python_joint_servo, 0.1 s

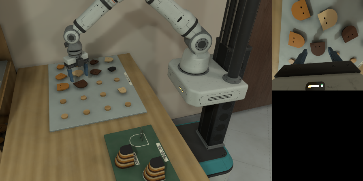R joints 6 42 89 0 49 -125, 656 -68 62, 0 0 -100, -88 -47 0, 74. Torso joints 455. Base. Camera 630 1005 709, -20 -79 -58, -97 25 0
arm.servo_j([0.113, 0.730, 1.551, 0.003, 0.864, -2.175])
arm.gripper.move(0.074)
torso.move(0.455)
base.move(0.000, 0.000, 0.000)

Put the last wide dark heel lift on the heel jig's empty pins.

arm.servo_j([0.116, 0.741, 1.555, -0.001, 0.844, -2.173])
